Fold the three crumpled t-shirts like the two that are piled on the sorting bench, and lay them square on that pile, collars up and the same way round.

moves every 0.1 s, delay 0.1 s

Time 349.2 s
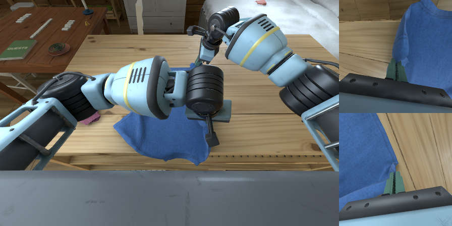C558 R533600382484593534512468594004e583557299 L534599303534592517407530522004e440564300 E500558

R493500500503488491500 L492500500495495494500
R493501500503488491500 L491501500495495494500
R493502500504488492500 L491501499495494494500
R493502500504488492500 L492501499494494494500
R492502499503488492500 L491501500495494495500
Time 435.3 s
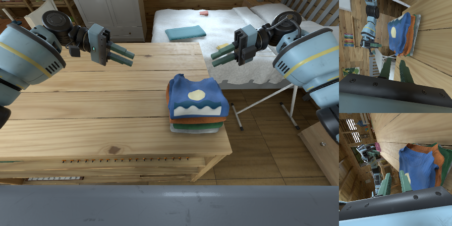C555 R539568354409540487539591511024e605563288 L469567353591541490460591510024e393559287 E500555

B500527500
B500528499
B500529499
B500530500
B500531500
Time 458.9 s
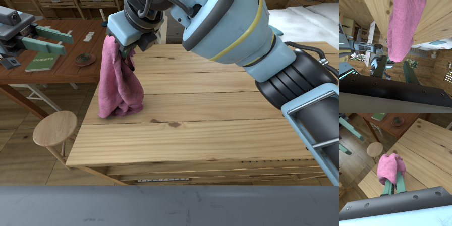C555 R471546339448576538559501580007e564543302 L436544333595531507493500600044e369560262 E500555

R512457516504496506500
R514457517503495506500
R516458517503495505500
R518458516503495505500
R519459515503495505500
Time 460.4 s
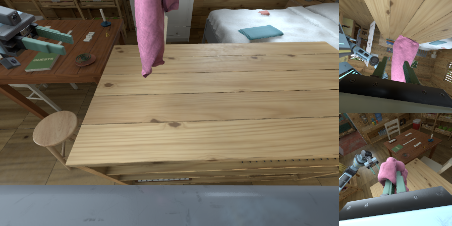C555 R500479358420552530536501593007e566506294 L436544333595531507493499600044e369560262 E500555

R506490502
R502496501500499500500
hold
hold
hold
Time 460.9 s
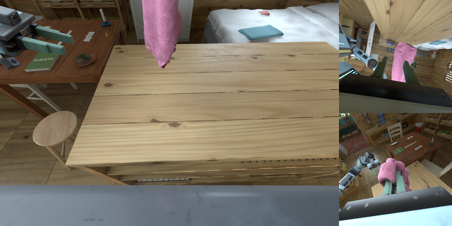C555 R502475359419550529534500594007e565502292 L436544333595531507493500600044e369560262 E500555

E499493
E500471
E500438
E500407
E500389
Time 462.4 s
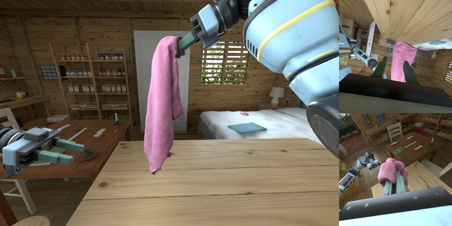C518 R502488355418550529533500594007e565516288 L436557328595531507492500600044e369574257 E500518

hold
hold
hold
hold
hold
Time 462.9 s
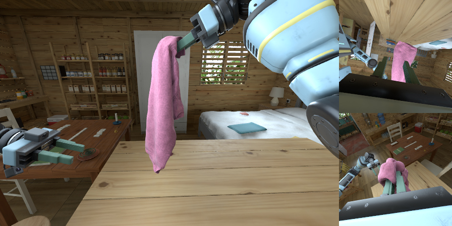C518 R502488355418550529533500594007e565516288 L436557328595531507492500600044e369574257 E500518

hold
hold
hold
hold
hold
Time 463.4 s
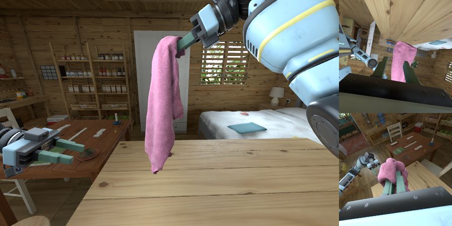C518 R502488355418550529533500594007e565516288 L436557328595531507492500600044e369574257 E500518

hold
R500500500498502501500
R500500500495503502500
R500500500493504503500
R500500500491506503500
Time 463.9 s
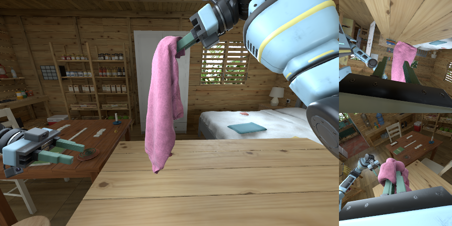C518 R502488355418550529537507593007e565516288 L436557328595531507492500600044e369574257 E500518

R501500500489507504500
R501500500487508505500
R501500500487508505500
R500500500487508505500
R500500500487508505500
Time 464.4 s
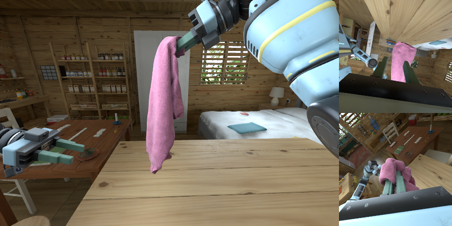C518 R502488355418550529548531582007e565516288 L436557328595531507492500600044e369574257 E500518

R500500500487508504500
R501500500488508504500
R500499499488507505500
R501500500487508505500
R500500499487508505500
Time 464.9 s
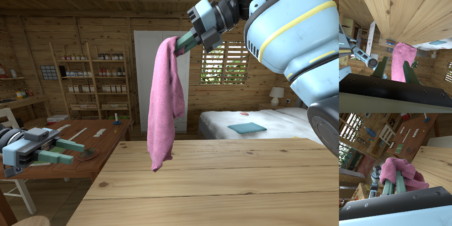C518 R502488354419550529555553564007e565516288 L436557328595531507492500600044e369574257 E500518

R500500500487508505500
R500500500487508505500
R499500500487508505500
R499500500487507504500
R500500500487507504500
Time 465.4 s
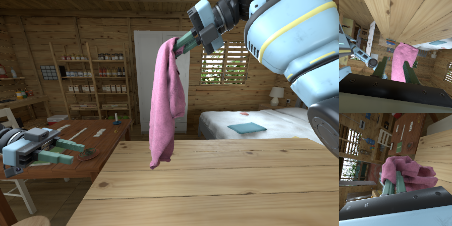C518 R502488355418550529558571541007e565516288 L436557328595531507492500600044e369574257 E500518

R500499499488508504500
R500500499487508504500
R500500500487508504500
R500500500487508504500
R500501500487508504500
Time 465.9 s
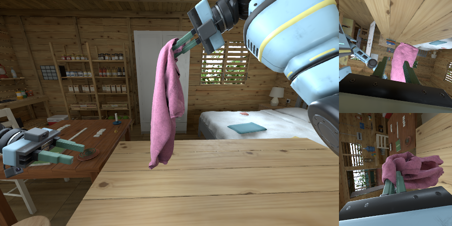C518 R502488354419551528556581514007e565515288 L436557328595531507492500600044e369574257 E500518

R500501500487507504500
R500501500487507503500
R500500500486508503500
R500501500486508504500
R501501501487507504500
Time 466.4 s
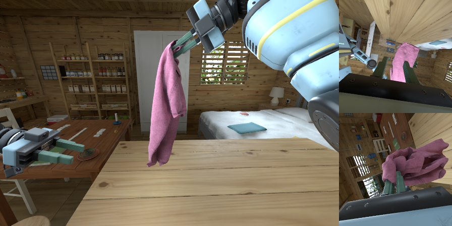C518 R502489354419553527551585485007e563513287 L436557329595531507492499600044e369574257 E500518

R502501501487507504500
R500501500487508503500
R500501500487508503500
R500501501487508504500
R501501501487507504500
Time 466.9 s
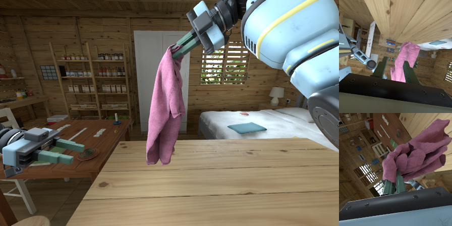C518 R502490355420554525541581458006e562512286 L436557329595531507492499600044e369574257 E500518

R501502501488507503500
R500500500489506503500
R500500500491505502500
R500500500494503502500
R500500500497502501500
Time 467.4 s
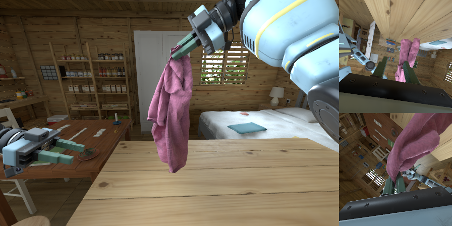C518 R503490355419554523532573440006e559509284 L436557329595531507492499600044e369574257 E500518

L500500501
hold
R500500500
hold
hold
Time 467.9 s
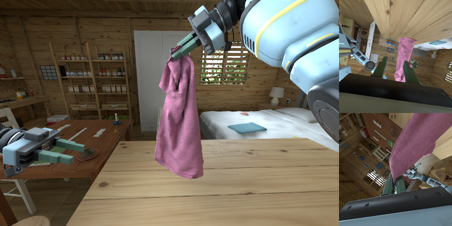C518 R503490355419554523531573439006e559509284 L436557329595531507492500600044e369574257 E500518

hold
hold
hold
hold
hold
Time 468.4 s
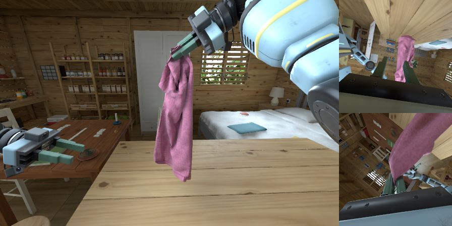C518 R503490355419554523532573439006e559509284 L436557329595531507492500600044e369574257 E500518

hold
hold
hold
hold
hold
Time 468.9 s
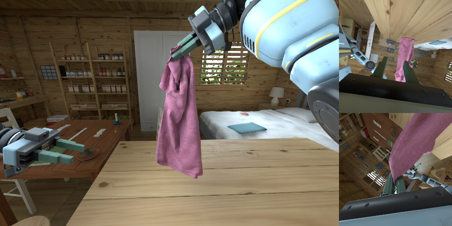C518 R503490355419554523532573439006e559509284 L436557329595531507492500600044e369574257 E500518

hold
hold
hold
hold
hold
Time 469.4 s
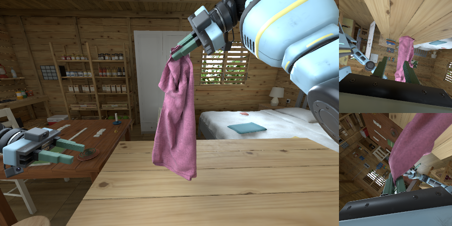C518 R503490355419554523532573439006e559509284 L436557329595531507492500600044e369574257 E500518

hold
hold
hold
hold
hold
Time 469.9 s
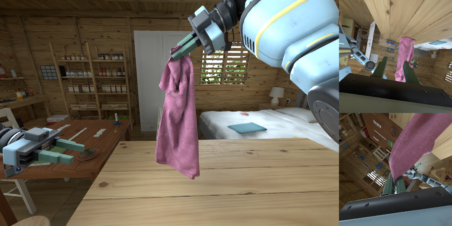C518 R503490355419554523532573439006e559509284 L436557329595531507492500600044e369574257 E500518

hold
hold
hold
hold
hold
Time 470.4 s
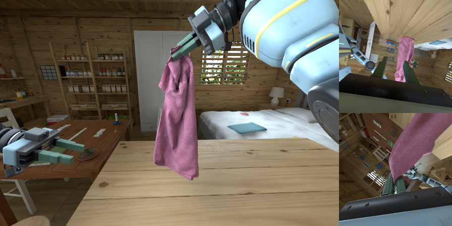C518 R503490355419554523532573439006e559509284 L436557329595531507492500600044e369574257 E500518

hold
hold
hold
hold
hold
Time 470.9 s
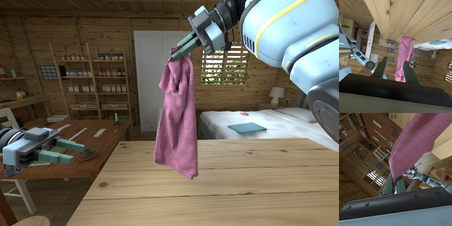C518 R503490355419554523532573439006e559509284 L436557329595531507492500600044e369574257 E500518

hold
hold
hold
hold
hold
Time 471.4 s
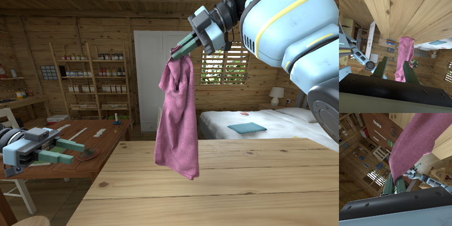C518 R503490355419554523532573439006e559509284 L436557329595531507492500600044e369574257 E500518

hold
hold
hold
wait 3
R500500500502499499500
R500500500504497499500
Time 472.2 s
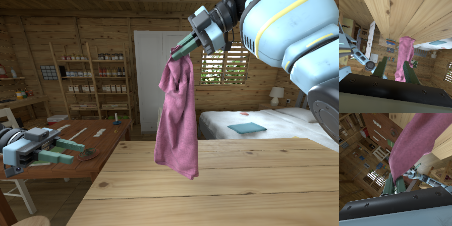C518 R503490355419554523532573439006e559509284 L436557329595531507492500600044e369574257 E500518

R499500499506495498500
R499500499507494498500
R499501498509493497500
R500501498510492497500
R501501499511492497500
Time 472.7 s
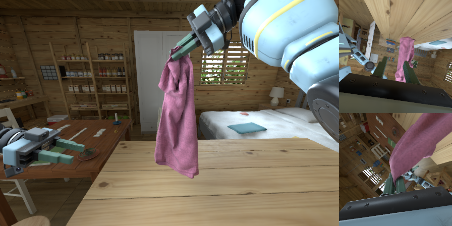C518 R502490355419555522541579453006e559509284 L436557329595531507492499600044e369574257 E500518

R501501499511492497500
R501501499510492496500
R500500499510492496500
R499500497511491496500
R500501498511492497500
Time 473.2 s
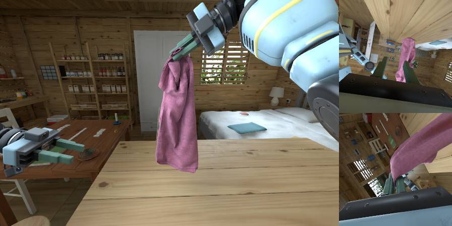C518 R502491354420556520551583477006e558508283 L436557329595531507492499600044e369574257 E500518

R501501499510492497500
R501500499510492497500
R499499497511492497500
R500500498511492497500
R501501500510492497500
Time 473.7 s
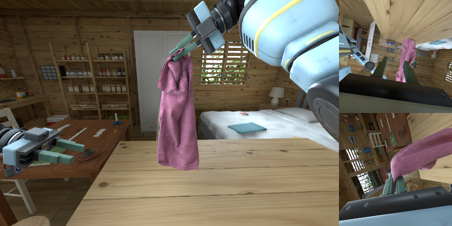C518 R503491353420556520558582501006e559509284 L436557329595531507492499600044e369574257 E500518

R499500499509493497500
R499500498507495497500
R501501499504496498500
R501501500502498499500
hold
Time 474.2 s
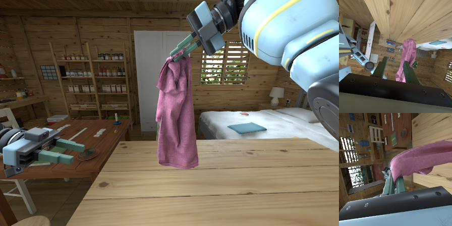C518 R503491352420558518560578517006e557507282 L436557329595531507492500600044e369574257 E500518

hold
hold
hold
hold
hold
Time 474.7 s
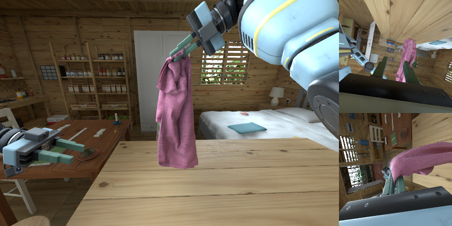C518 R502491352420558518560578518006e557507283 L436557329595531507492500600044e369574257 E500518

hold
hold
hold
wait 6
L504494503500500499500
L508488508500500498505
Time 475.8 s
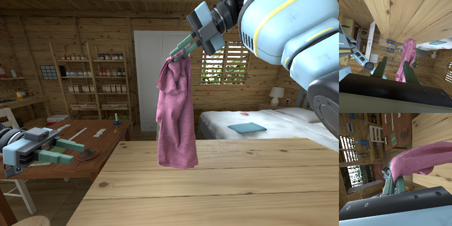C518 R502491352420558518561578518006e557507283 L436556329595531507492500600044e369574258 E500518

L514480514500499498500
R501500500 L518474518500498498500
L521470521500498497500e516488525
Re501503502 L522470522500498496500
R499499499 L522469522501498496500
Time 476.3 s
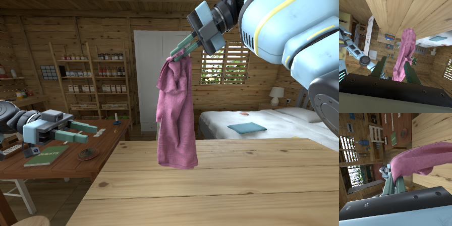C518 R502491352421558518561578518006e557507283 L446542339596526509490500600049e377569270 E500518

L523468523501498497500
L523469522500498497500
L522469521500498496500
L520471522500498496500
L518473521501498497504
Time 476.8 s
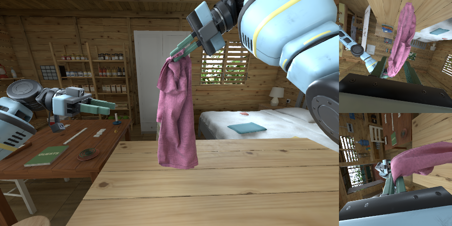C518 R503491352420558518560578518006e557508283 L457526351597520512487501599049e391560283 E500518

L515478517501498498500
L511485511500499498500
L506492506
hold
L500499500
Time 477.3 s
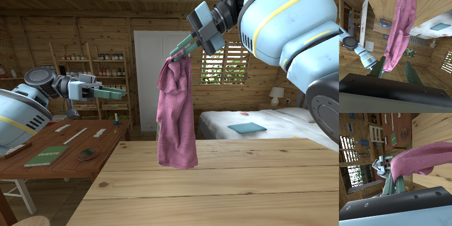C518 R503491352420558518560578518006e557508283 L462519356598517514486501599053e397554287 E500518

L500500500500500500503
hold
L500500500500500500495
hold
hold
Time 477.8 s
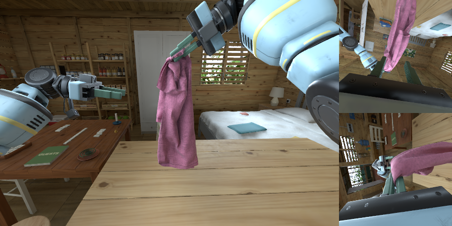C518 R503491352420558518560578518006e557508283 L462519356598517514486501599050e397554287 E500518

L505497501500500500497
L512494502500501500491
L520491503500502499500
L525490505500502499494e516489507
L527487506501502499500
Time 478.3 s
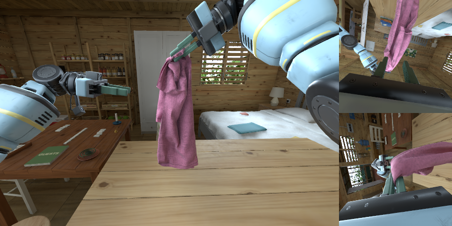C518 R503491352420558518560578518006e557508283 L470515358598516511488501599035e403551290 E500518

L527486506501502499495
L528487505500502498500
L526489505500502498497
L520491504
L514493503500501500500
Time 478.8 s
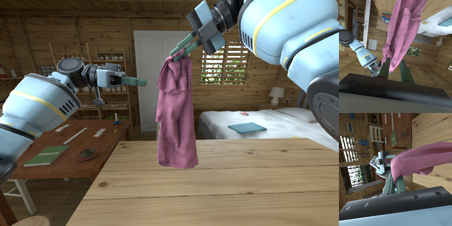C518 R503491352420558518560578518006e556507282 L483509360599514508492500600027e415544293 E500518

L507496502
hold
hold
hold
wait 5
L503499500
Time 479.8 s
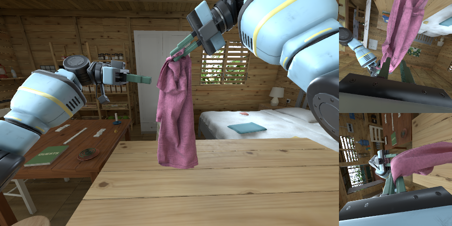C518 R503491352420558518560578518006e557507282 L485508361599514507493500600027e417543294 E500518

L507499499
L512499499
L514500500
L515500500
L515500499
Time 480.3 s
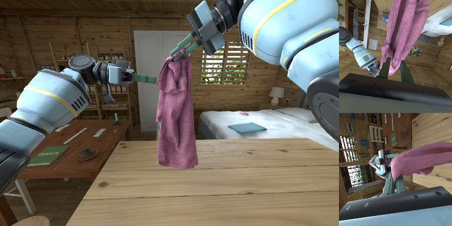C518 R503491352420558518560578518006e557507282 L491508361599514507493500600027e420542295 E500518

L515500499
L514499499
L512499499
L509499499501500499500
hold
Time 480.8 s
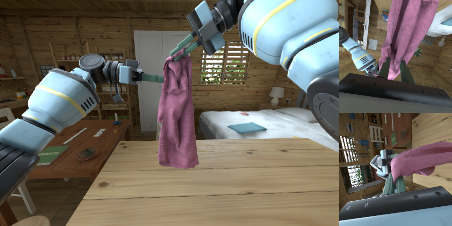C518 R503491352420558518560578518006e556507282 L498507360599513507493500600027e423543295 E500518

L501500500500500500500
hold
hold
hold
L500500500500500500490
